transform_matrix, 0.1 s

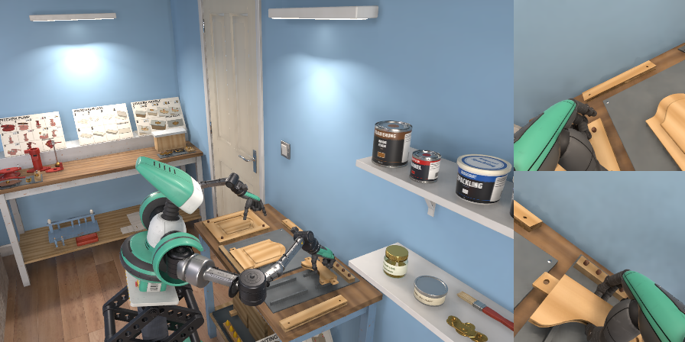R 672 -244 57, 0 0 -100, 100 8 0, 40, tips 15 19 124, 23 73 125, 7 74 125, -10 41 57, -22 40 52. L 547 210 113, -5 -26 -96, -99 -11 8, 72, tips 15 12 123, 15 -106 124, 6 -44 74, -10 -40 66, -22 -39 59. Base. Camera -81 -1460 1089, 33 86 -38, 93 -37 -2
right matrix: -0.076 0.997 0.002 0.672 0.997 0.076 0.004 -0.244 0.003 0.003 -1.000 0.057; gripper: 0.040; thumb: 0.015 0.019 0.124; index: 0.023 0.073 0.125; middle: 0.007 0.074 0.125; ring: -0.010 0.041 0.057; little: -0.022 0.040 0.052
left matrix: 0.131 -0.990 -0.052 0.547 -0.958 -0.113 -0.264 0.210 0.256 0.084 -0.963 0.113; gripper: 0.072; thumb: 0.015 0.012 0.123; index: 0.015 -0.106 0.124; middle: 0.006 -0.044 0.074; ring: -0.010 -0.040 0.066; little: -0.022 -0.039 0.059
base: 0.000 0.000 0.000

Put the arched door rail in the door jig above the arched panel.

right matrix: -0.076 0.997 0.002 0.672 0.997 0.076 0.003 -0.243 0.003 0.002 -1.000 0.060; gripper: 0.025; thumb: 0.016 0.038 0.120; index: 0.022 0.063 0.123; middle: 0.006 0.064 0.122; little: -0.022 0.041 0.051
left matrix: 0.130 -0.990 -0.051 0.547 -0.958 -0.112 -0.264 0.210 0.256 0.084 -0.963 0.113; index: 0.016 -0.105 0.124; ring: -0.010 -0.041 0.066; little: -0.021 -0.039 0.059
